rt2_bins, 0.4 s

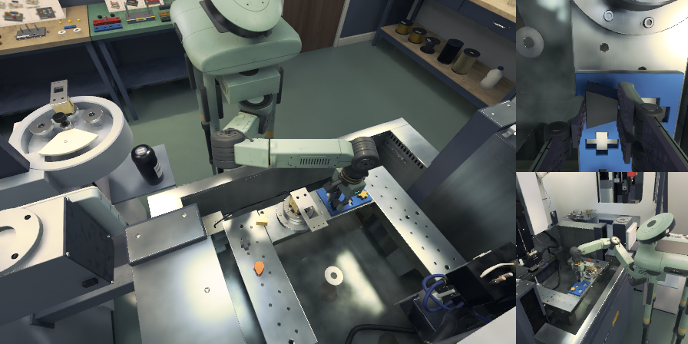R 668 120 52, 0 0 -100, -100 0 0, 28. Base. Camera 965 -320 814, -54 25 -80, 39 92 3

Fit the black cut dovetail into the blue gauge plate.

0 127 130 128 128 128 126 216 128 128 128
